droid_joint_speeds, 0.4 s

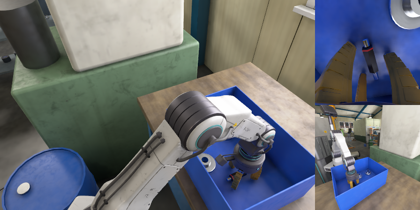R joints 40 39 96 45 5, 406 -289 897, 0 0 -100, 71 71 0, 66. Torso joints 466. Camera -24 -213 1608, 65 32 -69, 39 -92 -6

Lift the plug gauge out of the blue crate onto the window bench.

[0.00, 0.03, 0.01, -0.04, 0.00, 0.36, 0.000]
